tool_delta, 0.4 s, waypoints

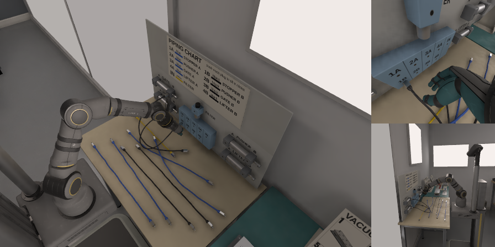R -45 946 791, -12 81 57, 79 42 -44, 21, tips 12 22 105, 18 56 105, 4 56 105. Base. Camera 1058, 0 75 66, 100 -1 0

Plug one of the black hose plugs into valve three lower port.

R483509486503485441501t500500500i500500500m500500500 B500500500
